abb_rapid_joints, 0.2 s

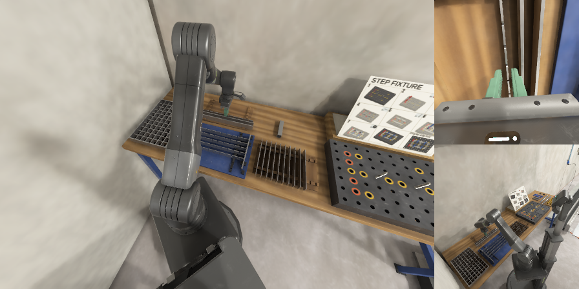R joints 43 55 69 0 57 97, 455 -452 33, 0 0 -100, -64 77 0, 16. Torso joints 480. Base. Head -32 54. Camera -106 -41 659, 50 -30 -81, -52 -85 0
MoveAbsJ [42.7,54.7,68.6,0.3,56.7,97.1], vmax, fine, tool0;
g_MoveTo 16.4;
Set_torso [480.0];
Set_base [0.0,0.0,0.0];
Set_head [-31.6,54.3];

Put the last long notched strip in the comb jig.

MoveAbsJ [42.7,55.7,68.9,0.3,55.3,97.1], vmax, fine, tool0;
Set_base [0.1,0.0,0.0];
